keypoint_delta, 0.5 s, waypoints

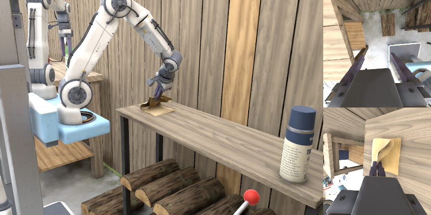R -20 349 1255, -26 76 59, 51 63 -59, 3. L -525 212 1621, 0 100 0, 64 0 -77, 80. Camera 421, 0 30 95, 100 -1 0

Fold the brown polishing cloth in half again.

R519529477483473518476472527
